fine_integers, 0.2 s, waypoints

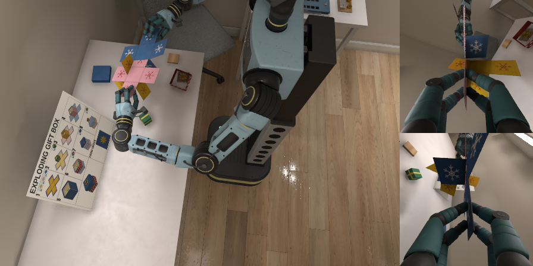R 517 -139 1092, 58 79 -18, 35 -5 94, 0, tips 19 -2 129, 19 9 130, -19 8 130, -19 -2 129. L 548 130 1089, 14 -98 -13, -35 7 -93, 0, tips 19 3 129, 19 -7 131, -19 -5 130, -19 5 130. Base. Camera 220 677 2118, 3 -37 -93, -99 -13 2
51685,-13883,109186,10349,20154,18649,0,1926,-154,12904,1857,883,13022,-1857,790,12980,-1857,-250,12896,54779,12977,108903,5483,-22012,19819,0,1944,328,12901,1857,-707,13086,-1857,-542,13008,-1857,494,12992,0,0,0

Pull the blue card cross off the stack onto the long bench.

51657,-14613,109155,10462,20004,18776,0,1793,2034,11410,1857,-2743,10265,-1857,-2720,10233,-1857,3035,10199,54894,13835,108963,5539,-22139,19775,0,1898,-1821,11440,1857,2848,10347,-1957,2762,10406,-1957,-2832,10466,-64,41,2
